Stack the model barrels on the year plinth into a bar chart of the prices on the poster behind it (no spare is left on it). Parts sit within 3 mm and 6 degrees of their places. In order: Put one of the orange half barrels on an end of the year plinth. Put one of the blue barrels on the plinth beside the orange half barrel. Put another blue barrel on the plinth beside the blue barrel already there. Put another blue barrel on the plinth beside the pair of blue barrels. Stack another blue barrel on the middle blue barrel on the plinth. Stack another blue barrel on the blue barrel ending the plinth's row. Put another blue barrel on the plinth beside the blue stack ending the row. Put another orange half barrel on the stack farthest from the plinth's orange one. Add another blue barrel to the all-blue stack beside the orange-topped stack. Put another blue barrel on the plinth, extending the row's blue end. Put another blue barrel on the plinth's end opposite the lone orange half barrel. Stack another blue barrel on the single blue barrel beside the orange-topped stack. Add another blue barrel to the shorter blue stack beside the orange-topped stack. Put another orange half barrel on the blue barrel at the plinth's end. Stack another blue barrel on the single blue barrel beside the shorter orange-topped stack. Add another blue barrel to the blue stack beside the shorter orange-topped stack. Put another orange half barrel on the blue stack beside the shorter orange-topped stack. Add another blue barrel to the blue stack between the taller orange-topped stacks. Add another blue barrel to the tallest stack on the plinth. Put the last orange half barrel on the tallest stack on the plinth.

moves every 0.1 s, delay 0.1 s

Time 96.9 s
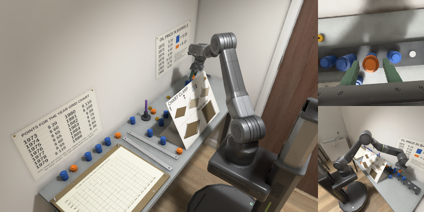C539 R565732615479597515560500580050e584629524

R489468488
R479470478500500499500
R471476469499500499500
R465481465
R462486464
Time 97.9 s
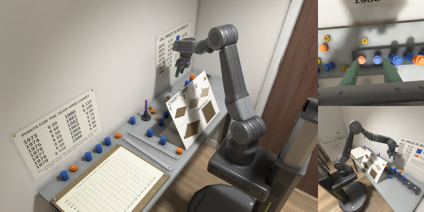C539 R535712585481597515559499581050e574611499

R461497459500500501500
R461498457
R461501456
R462504457
R463506459
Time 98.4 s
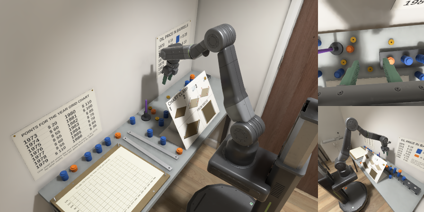C539 R514712562480597515560500580050e567607486

R462505460500500501500
R460505461
R460507461
R461510462
R460510463
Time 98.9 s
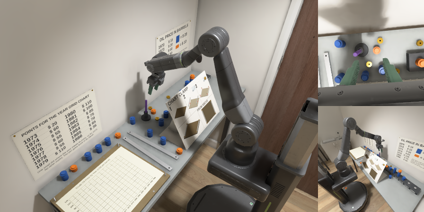C539 R493715540480597515560500580050e559607476

R459510463
R461509463
R463508463
R463510462
R462513462
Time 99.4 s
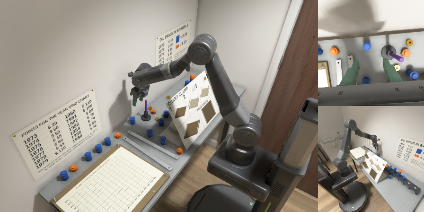C539 R471721520480597515560500580050e547612468

R463515462
R463515464
R463517464
R463520464
R463522465
